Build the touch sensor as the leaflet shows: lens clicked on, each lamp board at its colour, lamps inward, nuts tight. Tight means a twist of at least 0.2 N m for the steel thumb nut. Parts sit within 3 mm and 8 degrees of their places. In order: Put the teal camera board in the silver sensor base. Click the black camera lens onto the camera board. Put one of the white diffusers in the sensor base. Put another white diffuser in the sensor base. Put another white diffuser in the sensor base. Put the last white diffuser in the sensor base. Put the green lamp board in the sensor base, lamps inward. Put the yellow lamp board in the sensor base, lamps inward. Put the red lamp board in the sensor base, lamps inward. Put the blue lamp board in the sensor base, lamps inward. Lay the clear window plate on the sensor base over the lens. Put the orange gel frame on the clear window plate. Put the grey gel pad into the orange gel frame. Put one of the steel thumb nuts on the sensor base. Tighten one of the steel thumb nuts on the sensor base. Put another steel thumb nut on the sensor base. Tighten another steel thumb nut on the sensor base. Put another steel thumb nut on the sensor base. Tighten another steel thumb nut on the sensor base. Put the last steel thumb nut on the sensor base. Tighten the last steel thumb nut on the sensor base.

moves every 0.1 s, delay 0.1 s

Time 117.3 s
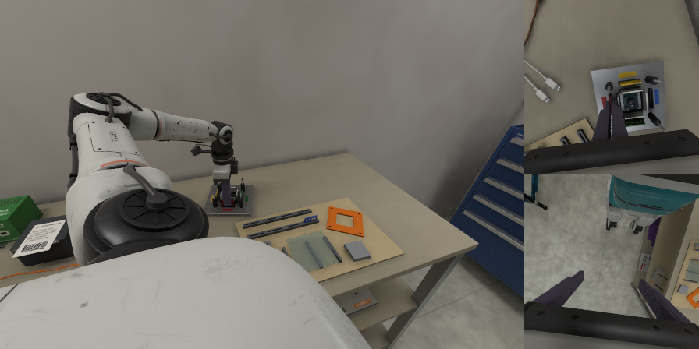C533 R581552230500600500466500594128e582503157 L471631403500600501500499600004e430536347 E570533

hold
hold
hold
L500497501
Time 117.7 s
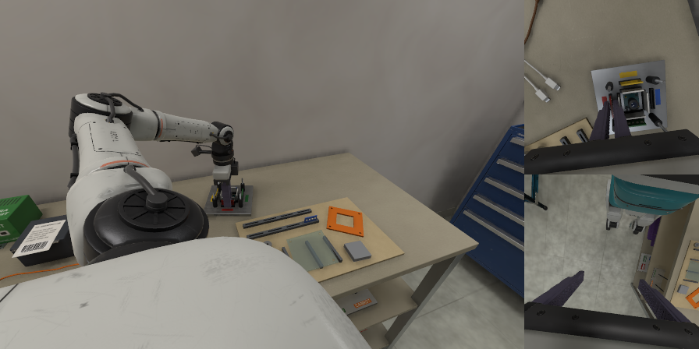C533 R581552230500600500466500594128e582503157 L471632403500600500501500600009e430536347 E570533

L500490501
L499478501
L499465501e492497493
L501463499500504500505e493498494
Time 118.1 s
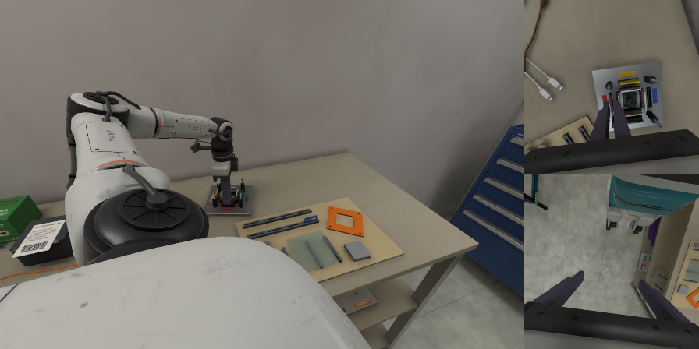C533 R581552230500600500466500594128e582503157 L471627403500600500500500600009e429535345 E570533

L505471498500510500500e496500497
L509480497500515500500e500499500
L512485496500518500500e503500503
L515489496500518500500
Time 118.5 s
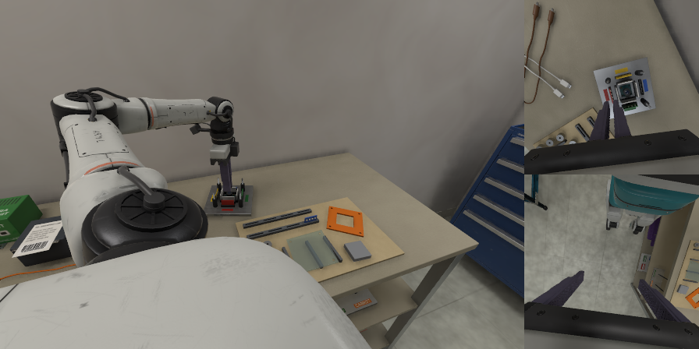C533 R581551230500600500466500594128e582503157 L473613402500600500514500599009e427534344 E570533

L518492496500518500500
L518497495499518501500
L519499495500518500500
L519500495500518500500
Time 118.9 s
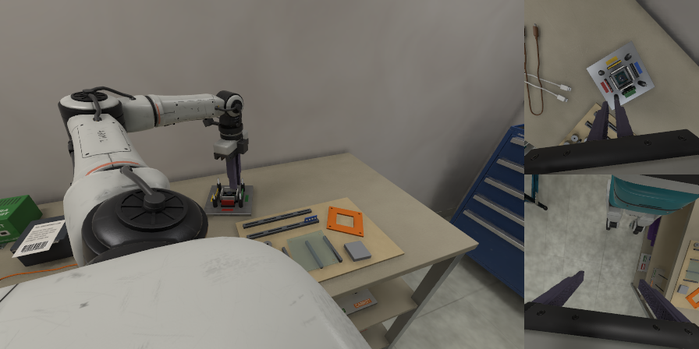C533 R581552230500600500466500594128e582503157 L481610400500600500541500591014e430535346 E570533

L518499496500518500500
L518500497500518500500
L518501497500518500500
L519501496500518500500
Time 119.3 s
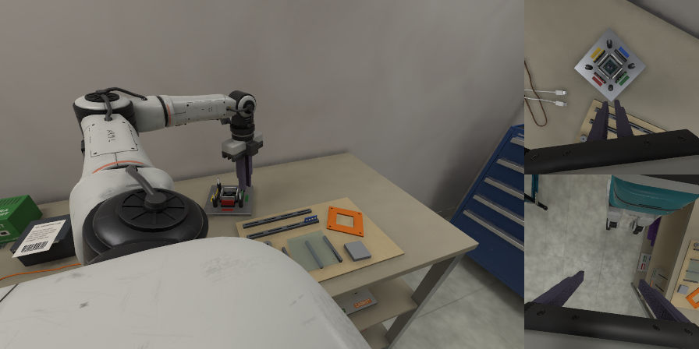C533 R581552230500600500466500594128e582503157 L489609398500600500565500576014e433536348 E570533

L518501495500518499500
L518501494500518499500
L518501493500517500500
L519501494500517500500
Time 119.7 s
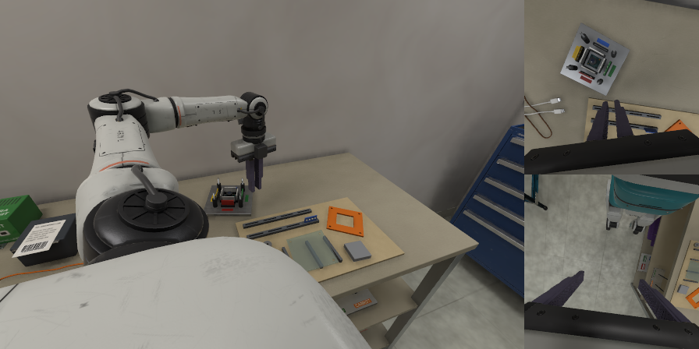C533 R581552230500600500466500594128e582503157 L497610396500600500584500555014e437537351 E570533

L519500495500518500500
L518499494500518500500
L519500493500518500500
L520500493500518500500
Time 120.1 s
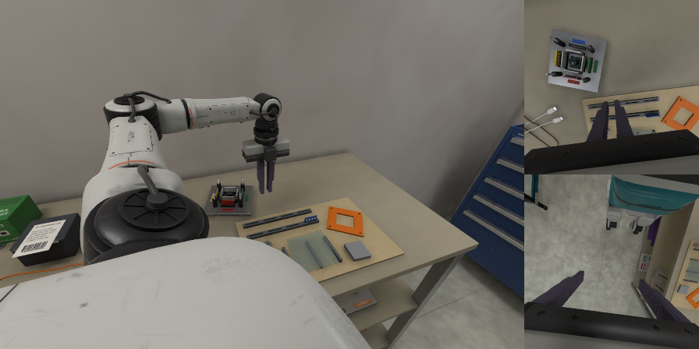C533 R581552230500600500466500594128e582503157 L505610393500600500595500530014e442538354 E570533

L519500494500518500500
L519500494500518500500
L518500494500518500500
L518500495500518500500
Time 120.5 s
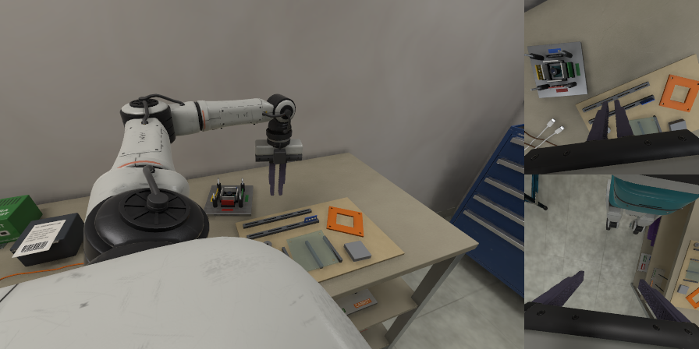C533 R581552230500600500466500594128e582503157 L514610390500600500600500502014e447540356 E570533

L518500496500518500500
L518500496500518500500
L518500495500517499500
L519500495500517499500
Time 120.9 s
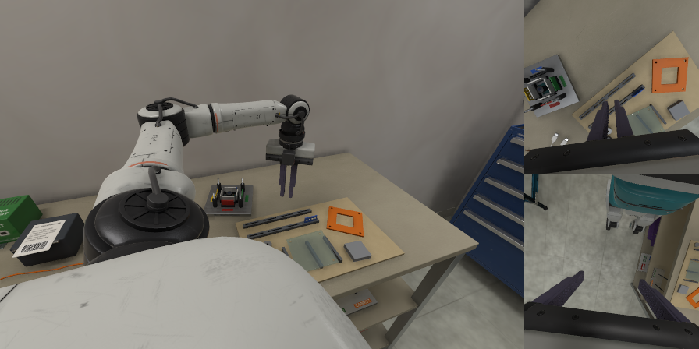C533 R581552230500600500466500594128e582503157 L522610388500600500596501474014e453543358 E570533

L519500496500518500500
L518502496500518500500
L517504495500518500500
L516507495500518500500
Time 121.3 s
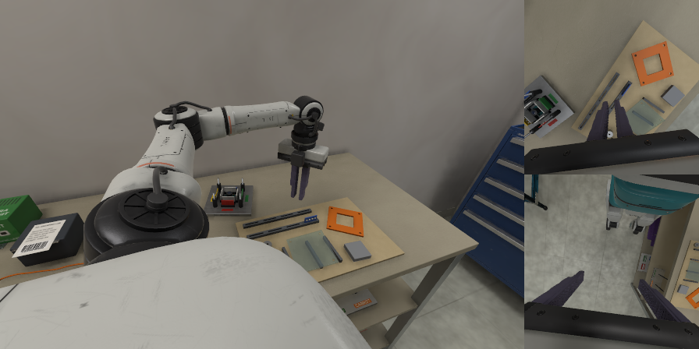C533 R581552230500600500466500594128e582503157 L530610386500600500586500448014e460545360 E570533

L516509496500518500500
L515511497500518500500
L513513497500518500500
L511514498500518500500
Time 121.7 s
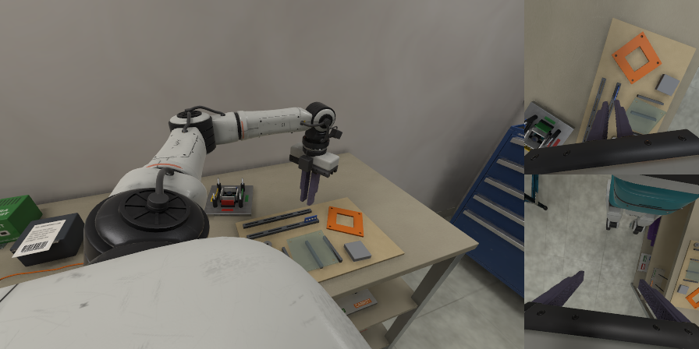C533 R581552230500600500466500594128e582503157 L537614384500600500568500426014e466548361 E570533

L508515499500517499500e506501501
L505516499500517499500
L503516500500516500500
L502514500500513500500
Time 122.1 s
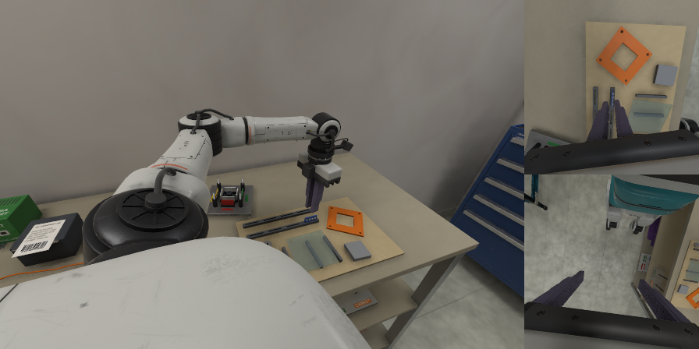C533 R581551230500600500466500594128e582503157 L541620384500600500545500411014e469549361 E570533

L501509500500509500500
L500505500500505500500
L500502500
hold
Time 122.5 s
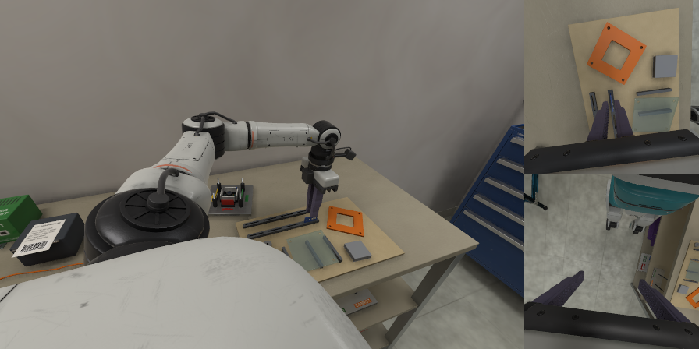C533 R581551230500600500466500594128e582503157 L542625384500600500531500405014e471550361 E570533

hold
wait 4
L500504499
L500509498
L500513499
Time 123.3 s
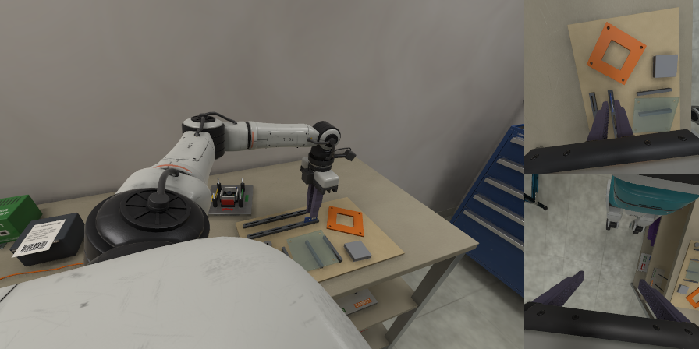C533 R581551230500600500466500594128e582503157 L542626384500600500531500405014e471550361 E570533

L501513500
L500511499
L499509499
hold
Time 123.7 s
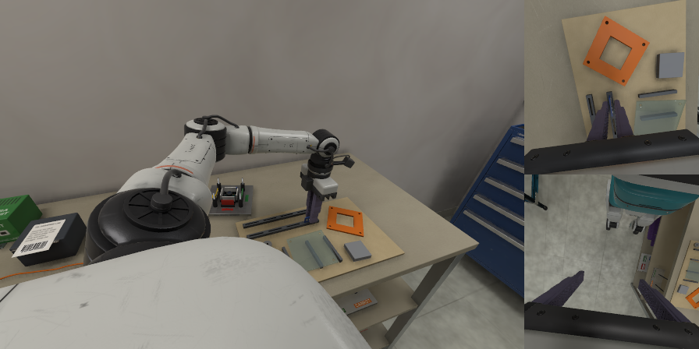C533 R581551230500600500466500594128e582503157 L542631383500600499531500405014e471551361 E570533

L500501500
L500500500500500499486
hold
hold
